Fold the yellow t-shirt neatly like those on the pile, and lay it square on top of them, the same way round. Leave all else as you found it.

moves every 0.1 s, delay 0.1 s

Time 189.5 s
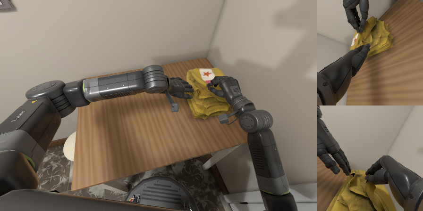C555 R556612356469567567490427568000t516539626i522552626m504551626r487547622l472548610e587627237 L515625348488598517414498448030t555396574i527356597m505347602r482355597l460378585e423582314

R506496503 L502496499500499501500
R505496503499499501500 L501497498500498501500
R503497501 L501498499
L500499499
R499498500500500500500
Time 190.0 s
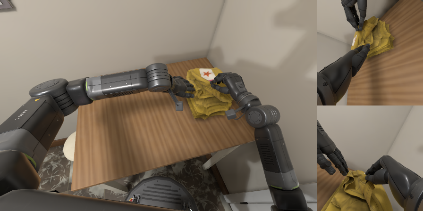C555 R559610358466567565490428569000t516539626i522552626m504551626r487547622l472548610e592624239 L516624348486598516416497446030t555396574i527356597m505347602r482355597l460378585e425581315

hold
hold
R500499499
hold
L499499499
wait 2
R500499500 L500500499
R501499501 L501502498500499500500
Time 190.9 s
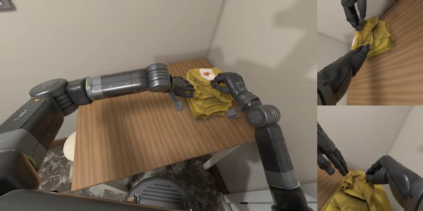C555 R559610358466567565490428569000t516539626i522552626m504551626r487547622l472548610e592624240 L516624347486598516416497446030t555396574i527356597m505347602r482355597l460378585e425581315

R503499502 L503503497500498500500
R504499502499500500500 L504503497500498500500
R504499502 L505503498500498500500
R504499502 L505503498500497500500
R504500502500501501500 L505502498500497500500
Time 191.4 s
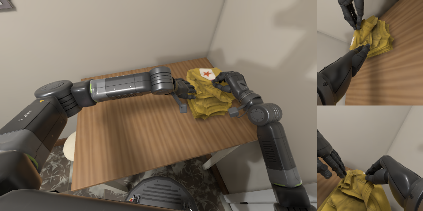C555 R561610359466568565490429569000t516539626i522552626m504551626r487547622l472548610e594623241 L518626347485598515418496443030t555396574i527356597m505347602r482355597l460378585e427583315

R504500502 L506501498500497500500
R503499502 L507501498499497501500
R503499502499500500500 L508501498499497501500
R503499502 L508500499500497500500
R502499502 L509500499500498500500
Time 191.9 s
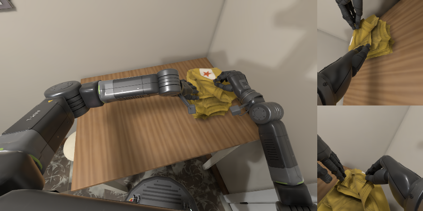C555 R563611361465568564491429570000t516539626i522552626m504551626r487547622l472548610e595622242 L522627346483598513422495438030t555396574i527356597m505347602r482355597l460378585e432584316

L509501499500498500500
R500499499500501500500 L509501500500498500500
L510501500500498500500
L510501501
L510502501e511498502
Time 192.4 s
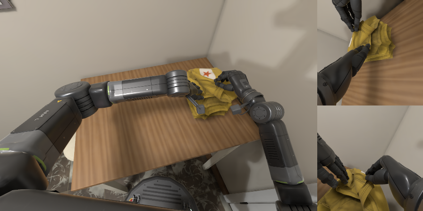C555 R564611361466568565492429570000t516539626i522552626m504551626r487547622l472548610e595622242 L528628346483598512424494435030t555396574i527356597m505347602r482355597l460378585e439585316

L509502502
L509501502
L509501502
L508501502
L507501502
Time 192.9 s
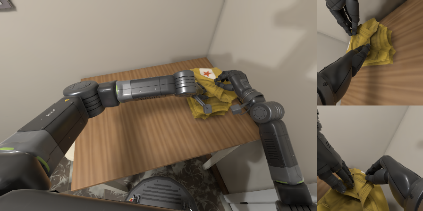C555 R564611361466568565492429570000t516539626i522552626m504551626r487547622l472548610e595622242 L534630348482598512424494435030t555396574i527356597m505347602r482355597l460378585e444585317

L507501501
L506500500
L502500500
L500499500
hold
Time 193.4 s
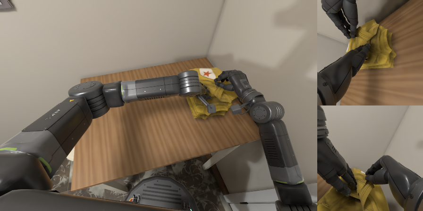C555 R564611361466568565492429570000t516539626i522552626m504551626r487547622l472548610e595622242 L537631348483598512424494435030t555396574i527356597m505347602r482355597l460378585e448585316

hold
hold
hold
R499498499
R498498499
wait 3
L498494498500499500500
L496488498
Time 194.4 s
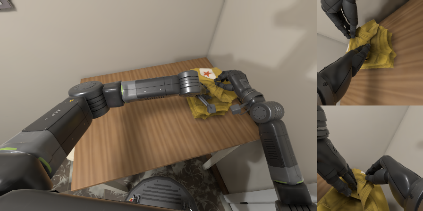C555 R564610361466568565492429570000t516539626i522552626m504551626r487547622l472548610e595622242 L537631348483598512424495435030t555396574i527356597m505347602r482355597l460378585e448585316

L494485498501500500500
L492485498501501500500
L488486498500502500500
L485487499500503500500
L483489499500503500500
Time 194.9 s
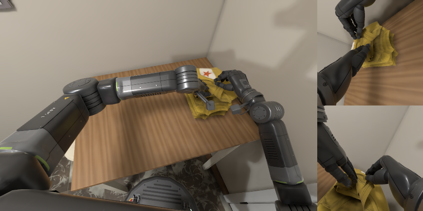C555 R564610361466568565492429570000t516539626i522552626m504551626r487547622l472548610e595622242 L533624348483598513424495436030t555396574i527356597m505347602r482355597l460378585e444582318

L482492499500503500500
L480494499500503499500
L479495499501504499500e476495499
L478497499501504499500
L479498499500503499500
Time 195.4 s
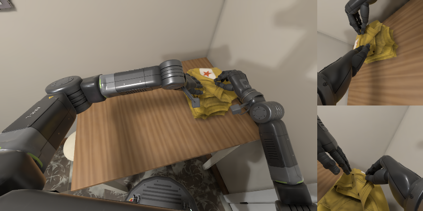C555 R564610361466568565492429570000t516539626i522552626m504551626r487547622l472548610e595622242 L524620348485598515420496441030t555396574i527356597m505347602r482355597l460378585e433580317

L481499499500503499500
L481500499501503499500
L483501500501503499500
L484502500500503499500
L487502500500503499500
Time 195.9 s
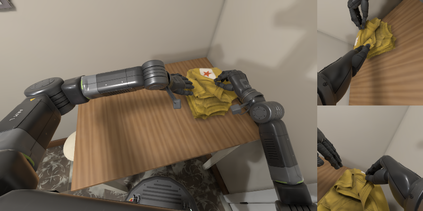C555 R564610361466568565492429570000t516539626i522552626m504551626r487547622l472548610e595622242 L514620348487598517416499446030t555396574i527356597m505347602r482355597l460378585e422580315

L489502499501502499500
hold
L498499499
hold
hold
L498499504499501500500
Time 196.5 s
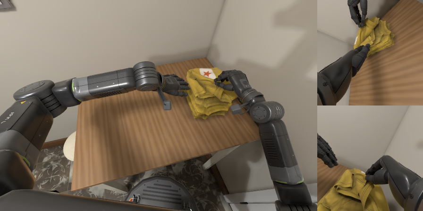C555 R564610361466568565492429570000t516539626i522552626m504551626r487547622l472548610e595622242 L509621348489598518414500448030t555396574i527356597m505347602r482355597l460378585e417581313

L497499509
L497500512499501500500
L497501512499502500500
L498501513499503500500
L498501513499503500500
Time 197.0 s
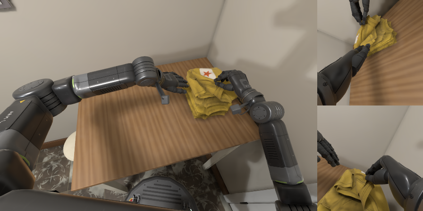C555 R564610361466568565492429570000t516539626i522552626m504551626r487547622l472548610e595622242 L509622352489598517413499450030t555396574i527356597m505347602r482355597l460378585e417580313

L499502513499503500500
L500503513
L501503513499502499500
L502503512499503499500
L503504511499504500500
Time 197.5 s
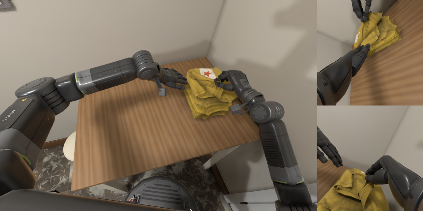C555 R564610361466568565492429570000t516539626i522552626m504551626r487547622l472548610e595622242 L508623359490598515411498454030t555396574i527356597m505347602r482355597l460378585e419579314

L506506511498503500500
L508507509498503500500
L510506508498503500500
L512505506
L514504504
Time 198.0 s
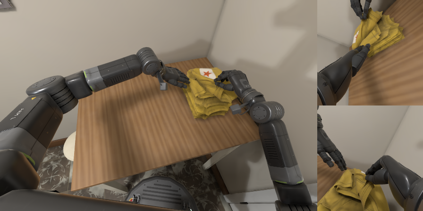C555 R564610361466568565492429570000t516539626i522552626m504551626r487547622l472548610e595622242 L512627366491599512408496461030t555396574i527356597m505347602r482355597l460378585e425579316

L514503502500500500500e515498504
L513501502
L511500502
L510499501
L505493500
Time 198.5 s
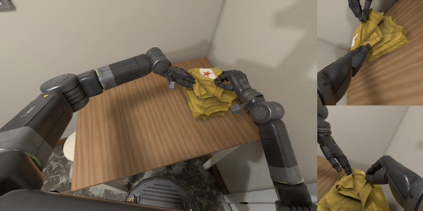C555 R564610361466568565492429570000t516539626i522552626m504551626r487547622l472548610e595622242 L520629368491599511408496461030t555396574i527356597m505347602r482355597l460378585e433579318

L499486498
L492483496
L487483493
L483486491
L480489489
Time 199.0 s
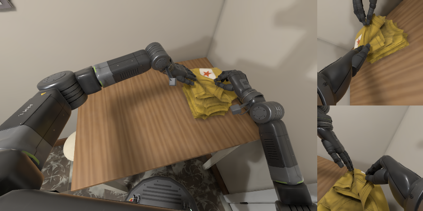C555 R564610361466568565492429570000t516539626i522552626m504551626r487547622l472548610e595622242 L519623367491599511408496461030t555396574i527356597m505347602r482355597l460378585e431577318

R497499497501500499500 L479491488501499500500
R494499496 L479492487502498499500
R491499495501501499500 L480494487501497499500
R490499494501501498500 L481496488501497500500
R490500493501501498500 L483496488501498500500
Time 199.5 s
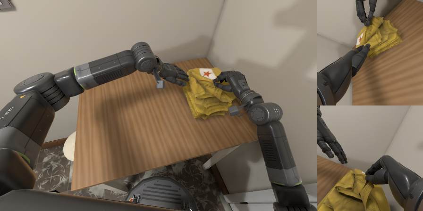C555 R562610360467568566491429570000t516539626i522552626m504551626r487547622l472548610e593624241 L508619361492599513409498458030t555396574i527356597m505347602r482355597l460378585e418576315

R490501493501501498500 L485497489501498500500
R490501493502501498500 L486498490501498500500
R489501493502500498500 L489499491501499499500
R488502492502501498500 L493499494
R489503492502501498500
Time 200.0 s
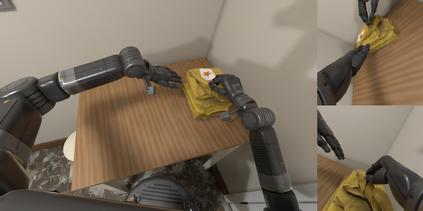C555 R557611357471567568490427568000t516539626i522552626m504551626r487547622l472548610e587627238 L500618355492599515411500455030t555396574i527356597m505347602r482355597l460378585e409577311

R489504492502501498500
R489505493502501498500
R489507493502502498500
R490507493502502498500
R491508493502501498500
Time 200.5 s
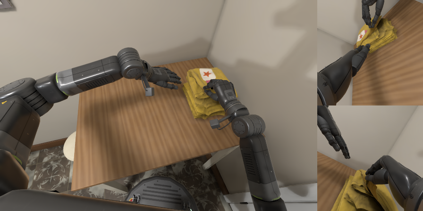C555 R551614353475566571489425565000t516539626i522552626m504551626r487547622l472548610e579630233 L500618355492599515411500455030t555396574i527356597m505347602r482355597l460378585e409577310

R491508493503501498500
R492508493502502498500
R493508494502502498500
R493509495502501498500
R494509495502501498500
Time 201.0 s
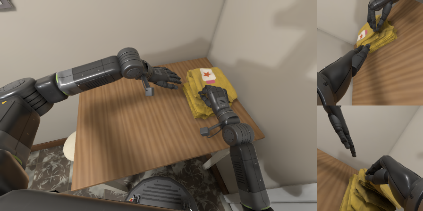C555 R547619350480564575488423562000t516539626i522552626m504551626r487547622l472548610e573632227 L500618355492599515411500455030t555396574i527356597m505347602r482355597l460378585e409577311

R495508496
R496507496501501499500
R497507497501501499500
R497506497501501499500
R498503498501501500500
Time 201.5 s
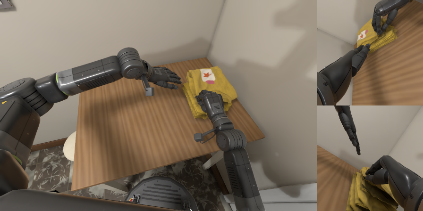C555 R544624348483562576487422561000t516539626i522552626m504551626r487547622l472548610e570632223 L500618355492599515411500455030t555396574i527356597m505347602r482355597l460378585e409577311

hold
hold
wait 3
R501499500 L501499500
Le501496502
R501500500
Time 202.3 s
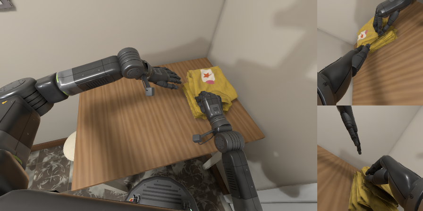C555 R544625348484562577487421560000t516539626i522552626m504551626r487547622l472548610e569632222 L500618355492599515411500455030t555396574i527356597m505347602r482355597l460378585e409577311

hold
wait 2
R499499499
R498499499
R497500499
R497500499
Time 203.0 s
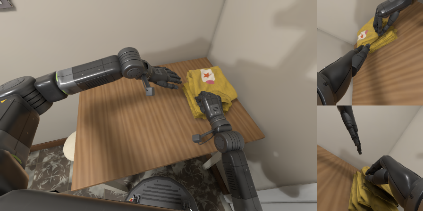C555 R544625348484562577487421560000t516539626i522552626m504551626r487547622l472548610e568632222 L500618355492599515411500455030t555396574i527356597m505347602r482355597l460378585e409576311

R497500499
R497499499t501522491i498488495
Rt501517494i499492497m500496497r500502500l500503500
R499498501t500509497i499496498m500498498r500504500l500505500
R500497501t500497499i500508501m500506499r500510500l500509500
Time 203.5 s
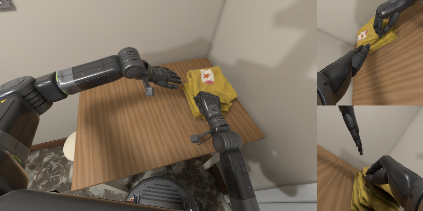C555 R542625348484562577487421560000t515539626i521552626m504552626r487547622l472549610e567632222 L500618355492599515411500455030t555396574i527356597m505347602r482355597l460378585e409576311

R500497501t500501499i500501499m500501499r500505500l500505500
R500497502t500495499i500506499m500506499r500508500l500508500
R500497502t499498500i500501499m500503500r500502500l500503500
R500497501t499493500i500507500m500508500r500507500l500506500
R500497501t500497500i500502500m500502500r500503500l501503500
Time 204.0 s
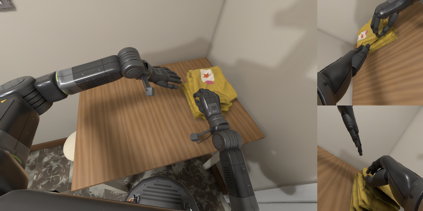C555 R542624349484562577487421560006t515537624i521557625m504558625r487558622l472560610e567632223 L500618355492599515411500455030t555396574i527356597m505347602r482355597l460378585e409576311

R500497501t500493500i500507500m500506500r500508500l501507500
Rt500492500i500508500m500507500r500508500l501508500
R501498495r500507500l500507500
R502498488t500496500
R504498484
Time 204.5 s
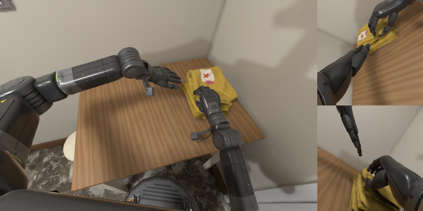C555 R542623348484562577487421560025t515527625i521567625m504567625r487568622l473569610e566632223 L500618355492599515411500455030t555396574i527356597m505347602r482355597l460378585e409576311

R505498484499498500500
R505498484498497499500
R507497484497497499500
R508495486496497499500
R509495488495496499500t500501500i500499500m500499500r500499500l500499500
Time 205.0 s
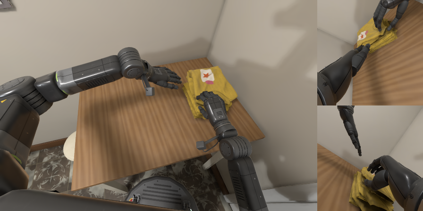C555 R545622340482564575484423562028t515526625i521568625m504568625r487569622l473571610e573631216 L500618355493599515411500455030t555396574i527356597m505347602r482355597l460378585e409576311

R512494490495496499500
R516493492494497498500i500498500m500498500r500498500
R518492495494497498500t500501500m500499500
R518493498494497498500i499500500m500501500l500499500
R517494501494498498500t500501500i500499500m500499500
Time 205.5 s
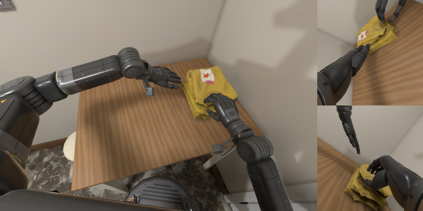C555 R552619335479572567478430568025t515526625i521566625m504567625r487567622l473570610e587626215 L500618355492599515411500455030t555396574i527356597m505347602r482355597l460378585e409576311

R516495504495499499500i500501500m500501500r500499500l500498500e517493510
R516495505495500499500t501505499i500498500m500499500
R515496504495500498500t500501500m500498500r500499500
R515496504496500498500t500504499m500499500
R514497504496500499500t500499500m500498500r500499500
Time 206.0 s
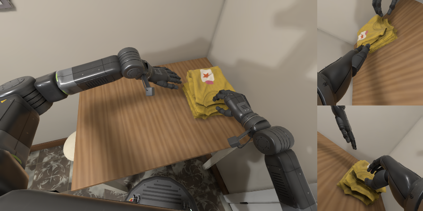C555 R561617336480579559475438574021t515530624i521565625m504566625r487566622l472568610e597622221 L500618355492599515411500455030t555396574i527356597m505347602r482355597l460378585e409576311

R512498504497500499500m500499500
R510498503498500499500
R506498501499500499500
hold
hold
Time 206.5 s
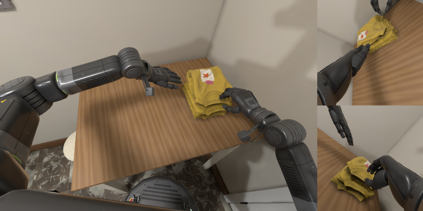C555 R567617338481582555474442577020t515529624i521565625m504565625r487565622l472568610e603618223 L500618355492599515411500455030t555396574i527356597m505347602r482355597l460378585e409576311

hold
hold
hold
R499499500
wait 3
Rt504502501i500505501m500501501
Rt527514497i501522501m499513504r500505501
Rt546532485i504554491m499545503r498527503l496511500
Rt544548468i505564477m500565492r496556493l493524496
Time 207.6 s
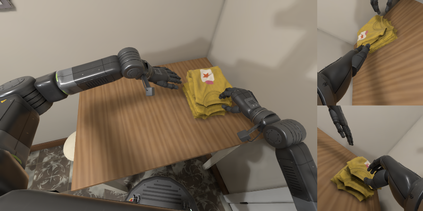C555 R567617338482582555473442577023t525532625i521573627m504569627r487566622l472568610e603618224 L500618355492599515411500455030t555396574i527356597m505347602r482355597l460378585e409576311

Rt519555458i504546477m501566476r496566478l490542485
Rt494545463i502522484m501539478r498544479l490541478
Rt491524479i501509492m501517486l495527482
Rt495508493i500501498m500504496l499511490
Rt500499501i499484509m500491506r500498501l501502498
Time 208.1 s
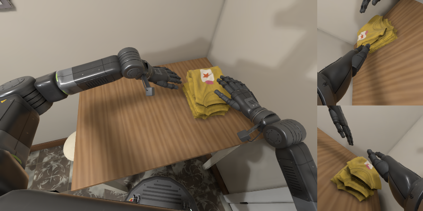C555 R567617338482582555473442577028t561601575i526639602m504648607r483639604l460619590e603618224 L500618355492599515411500455030t555396574i527356597m505347602r482355597l460378585e409576311

Rt502497503i497460512m500467514r501480510l502492506
Rt502496503i497453504m500447508r503457510l505472512
Rt504496502i498463494m500455498r503449500l506460505
Ri500482494m500473494r502463492l505463496
Rr501483492l502479494
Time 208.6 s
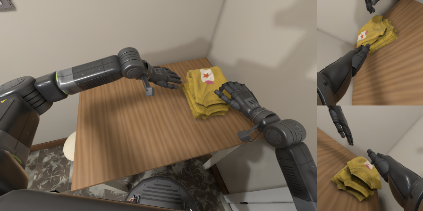C555 R567617338482582555473442577000t563598577i523588609m504596617r486595614l465592599e603618224 L500618355492599515411500455030t555396574i527356597m505347602r482355597l460378585e409576311

Rt500499502i500497498m500494497l501491498
Rl501495498
R499500502499500500500
R498500507
R498500512498499500500
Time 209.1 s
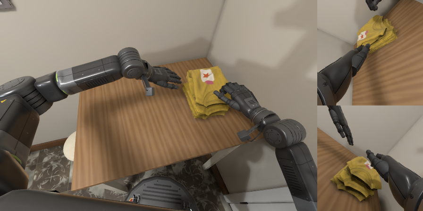C555 R567617338482582554473443578000t564596580i523581605m504584612r487579606l468569591e603618224 L500618355492599515411500455030t555396574i527356597m505347602r482355597l460378585e409576311

R498501514497499501500
R498500515497499501500
R497500517497499500500
R497500518497499500500
R496501519497498501500
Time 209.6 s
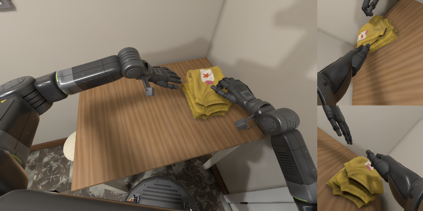C555 R566618346480585550473447580000t564596580i523580605m504584611r487579606l468568591e603618234 L500618355492599515411500455030t555396574i527356597m505347602r482355597l460378585e409576311

R496501520497498501500
R497500522497499500500
R497500522497499500500
R496500523496499501500
R496500524496499501500
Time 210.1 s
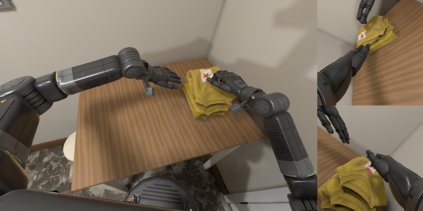C555 R564619358478587543471452582000t564596580i523580605m504584611r487579606l468568591e602617248 L500618355492599515411500455030t555396574i527356597m505347602r482355597l460378585e409576311

R496500524496498501500
R496499524497499501500
R496499524497499501500
R496499525496499500500
R496499526496499501500
